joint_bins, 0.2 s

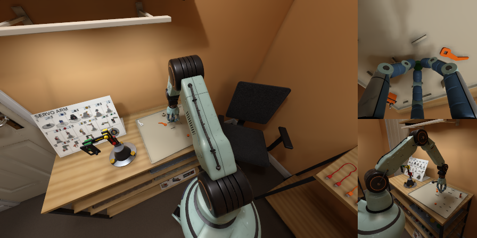R joints 30 46 92 5 37 -44, 466 -279 855, 1 -1 -100, 98 18 0, 13, tips 0 -13 146, 13 8 146, -13 8 146. Torso joints 302. Base. Head -48 48. Camera 23 151 1553, 45 -50 -74, -74 -67 0

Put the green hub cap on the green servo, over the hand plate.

129 112 153 129 119 125 0 128 128 128 128 128 128 128 128 128 128 128 128 128 128 128
